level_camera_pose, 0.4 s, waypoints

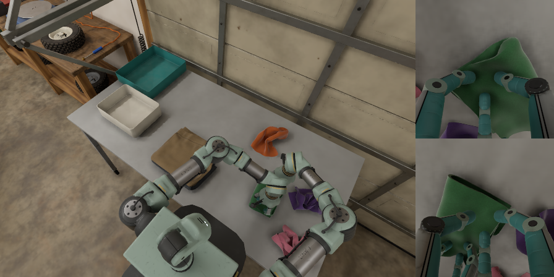R 338 1075 460, -6 100 4, 84 7 -53, 32, tips 0 -24 146, 21 12 147, -21 12 147. L 270 1110 365, 0 100 0, -84 0 54, 33, tips 0 24 147, 21 -12 147, -21 -12 147. Base. Camera 1959, 0 83 56, 100 0 0
R585769365494600504584507447032t500500500i500500500m500500500 L567777341500600500416500554033t500500500i500500500m500500500 B500500500

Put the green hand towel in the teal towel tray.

R583772365499600501584502446033 L567778341500600500416500554034t500502500i501500500
